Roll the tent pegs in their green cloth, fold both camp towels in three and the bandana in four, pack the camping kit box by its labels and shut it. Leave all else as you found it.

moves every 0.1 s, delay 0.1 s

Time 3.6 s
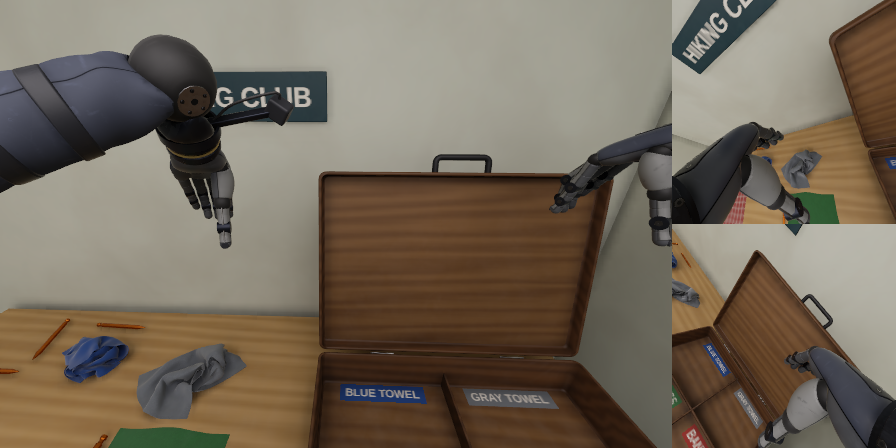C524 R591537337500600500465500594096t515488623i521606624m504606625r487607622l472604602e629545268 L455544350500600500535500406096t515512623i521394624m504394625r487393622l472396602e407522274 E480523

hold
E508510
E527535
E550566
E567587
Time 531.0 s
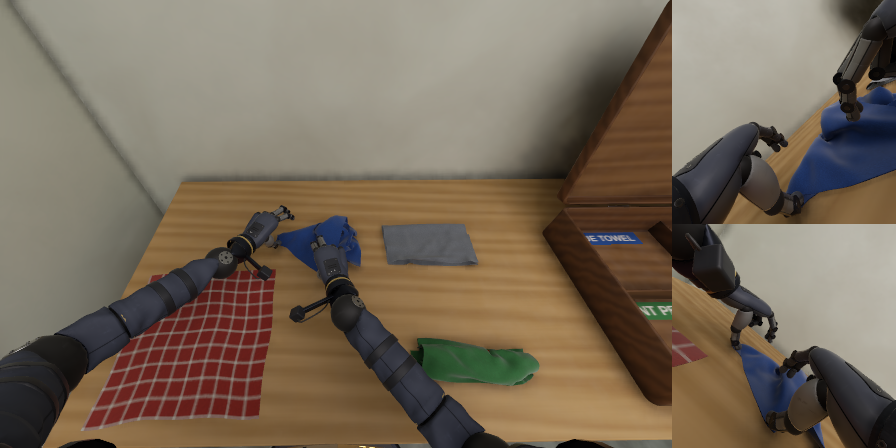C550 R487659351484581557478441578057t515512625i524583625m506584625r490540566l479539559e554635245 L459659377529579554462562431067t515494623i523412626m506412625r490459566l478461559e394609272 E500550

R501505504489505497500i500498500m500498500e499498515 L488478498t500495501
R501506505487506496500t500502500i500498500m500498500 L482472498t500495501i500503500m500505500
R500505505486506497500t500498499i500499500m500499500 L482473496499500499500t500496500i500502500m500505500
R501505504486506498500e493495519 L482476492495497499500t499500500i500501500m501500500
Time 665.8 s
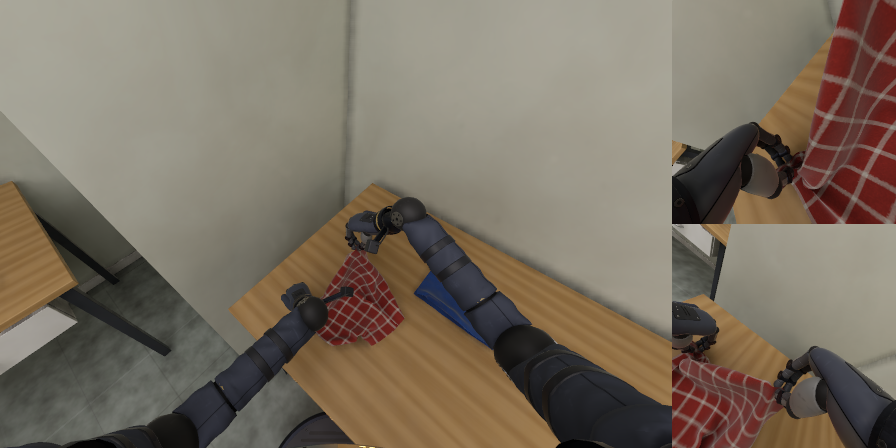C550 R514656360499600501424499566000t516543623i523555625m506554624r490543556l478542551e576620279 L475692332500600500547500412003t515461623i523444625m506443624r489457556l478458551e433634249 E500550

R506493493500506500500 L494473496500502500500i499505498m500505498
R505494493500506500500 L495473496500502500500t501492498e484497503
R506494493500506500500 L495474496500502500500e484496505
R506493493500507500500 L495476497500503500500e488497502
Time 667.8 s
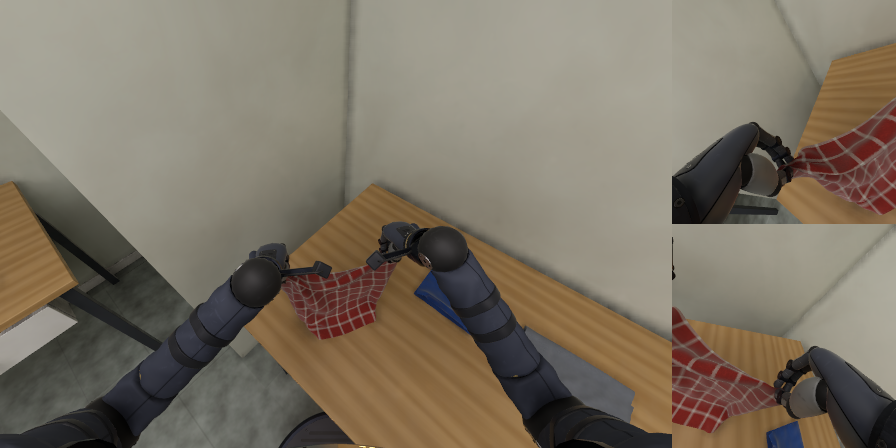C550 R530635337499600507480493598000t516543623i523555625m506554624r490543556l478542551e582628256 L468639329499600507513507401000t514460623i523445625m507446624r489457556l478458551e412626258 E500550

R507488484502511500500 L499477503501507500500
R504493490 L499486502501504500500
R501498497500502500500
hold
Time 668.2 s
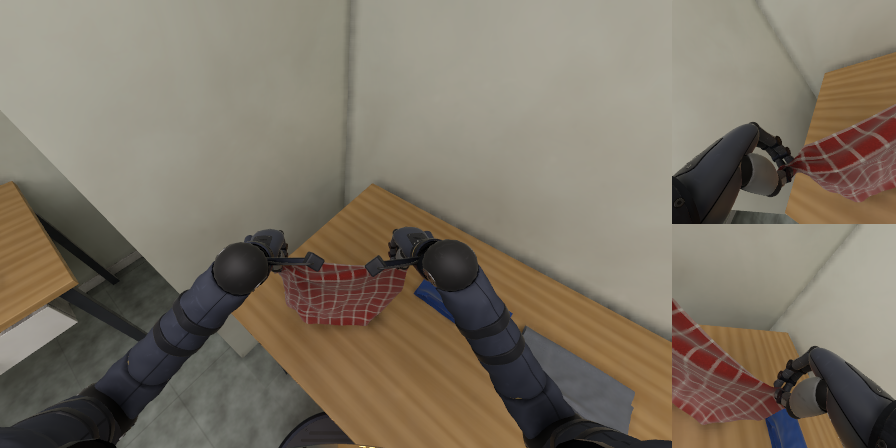C550 R533631332499600509492491599000t516543623i523555625m506554624r490543556l478542551e581629253 L467631330500600509505509401000t514460623i523445625m507446624r489457556l478458551e411625261 E500550

hold
R500500500
hold
hold
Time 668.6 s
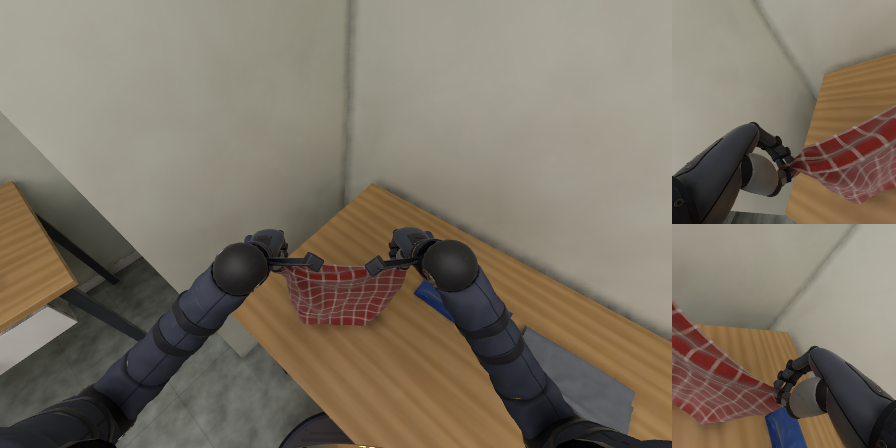C550 R532631331499600509492491599000t516543623i523555625m506554624r490543556l478542551e581629253 L467631330500600509505509401000t514460623i523445625m507446624r489457556l478458551e411625260 E500550

hold
hold
hold
hold
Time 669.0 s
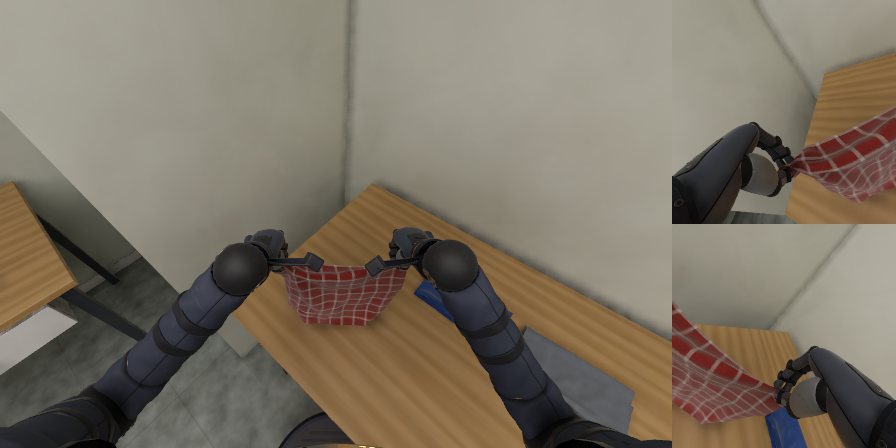C550 R532631332499600509492491599000t516543623i523555625m506554624r490543556l478542551e581629253 L467631330500600509505509401000t514460623i523445625m507446624r489457556l478458551e411625260 E500550

hold
hold
hold
hold
hold
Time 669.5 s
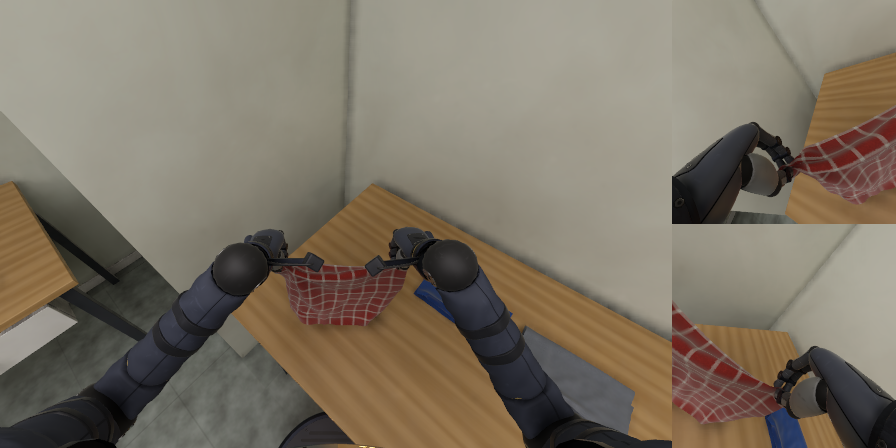C550 R533631332499600509492491599000t516543623i523555625m506554624r490543556l478542551e581629253 L467631330500600509505509401000t514460623i523445625m507446624r489457556l478458551e411625260 E500550

hold
hold
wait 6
R500483500 L500483500
R500469500 L500468500
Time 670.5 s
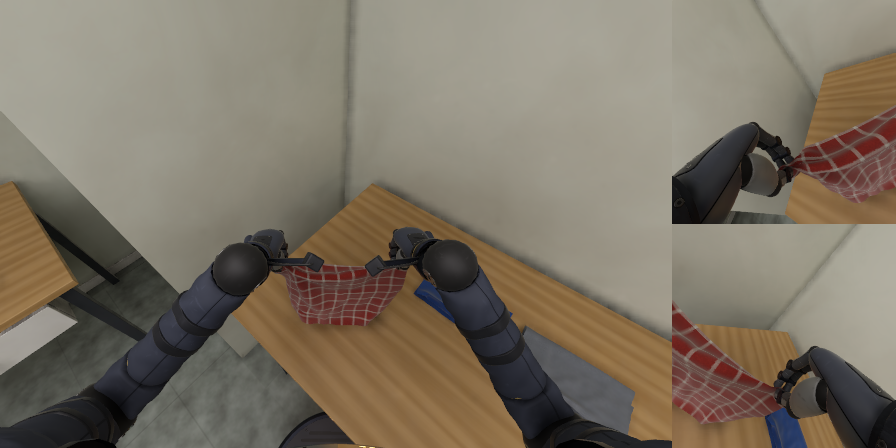C550 R533629332499600509492491599000t516543623i523555625m506554624r490543556l478542551e580629255 L467629330500600509505509401000t514460623i523445625m507446624r489457556l478458551e412625262 E500550

R500476500 L500476500
hold
hold
hold
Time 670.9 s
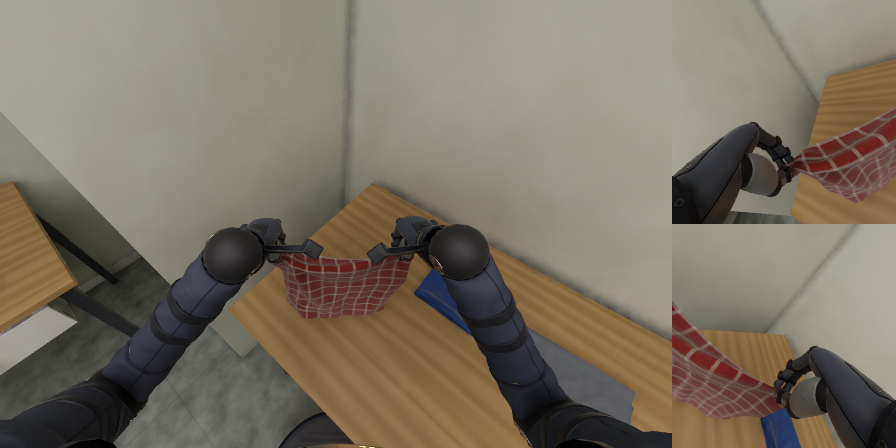C550 R533623331499600509492491599000t516543623i523555625m506554624r490543556l478542551e579628259 L467623330500600509505509401000t514460623i523445625m507446624r489457556l478458551e413624266 E500550

hold
hold
L500500501 B500500497
B500500491
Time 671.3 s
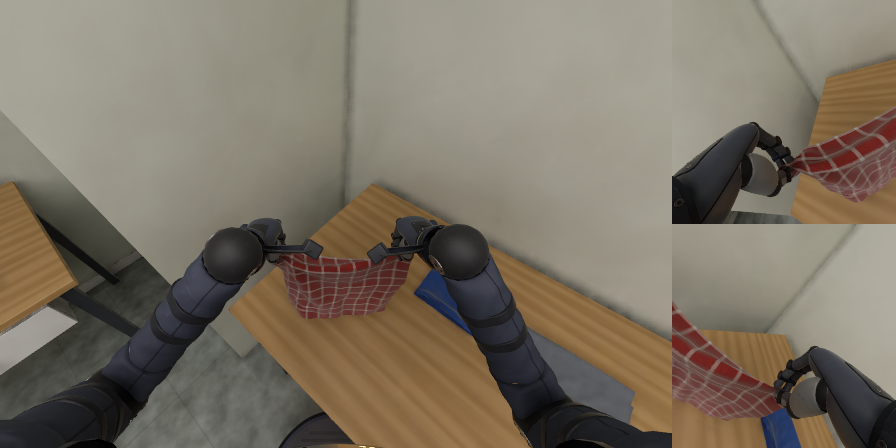C550 R533623331499600509492491599000t516543623i523555625m506554624r490543556l478542551e579628259 L467623330500600509505509401000t514460623i523445625m507446624r489457556l478458551e413624266 E500550

B500500484
B500500477
L501500500500501501500 B500500470
R501500500 L501500500 B500500463
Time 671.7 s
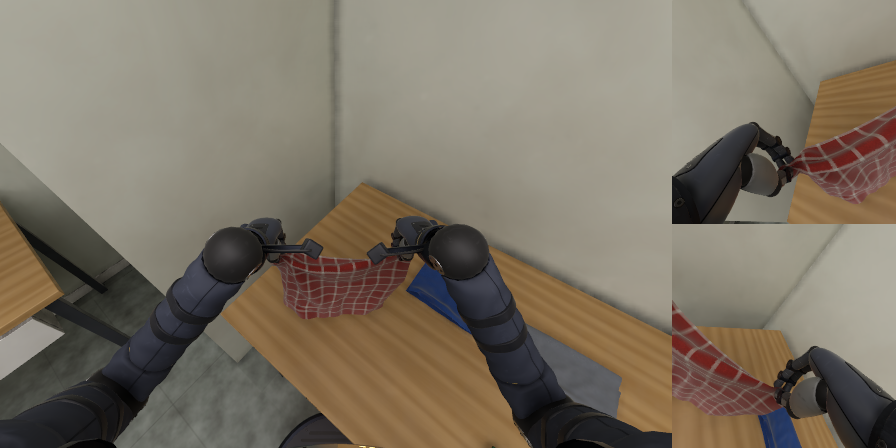C550 R533623331499600509492491599000t516543623i523555625m506554624r490543556l478542551e579628259 L467623331500600509504509400000t514460623i523445625m507446624r489457556l478458551e413624266 E500550

R501500500 B500500457
B500500451
B500500445
B500500440
